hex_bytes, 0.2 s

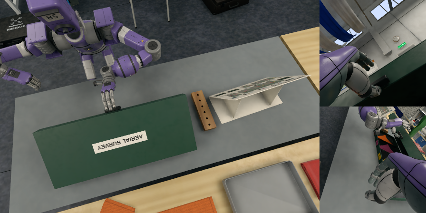R -688 809 464, 0 100 0, 99 0 -16, 18, tips 15 30 124, 21 63 125, 4 63 125, -13 63 122. L -259 788 315, 25 35 -90, -9 94 34, 56, tips 15 -26 125, 22 -97 126, 4 -97 130, -13 -98 123. Base. Camera 1022, -2 93 38, 100 2 0

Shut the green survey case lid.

800800800800800800D0C8008008008008008008008008008008008008048047F88327FD7FF6C48008008008007D87F98007D78018017D77F7800800800
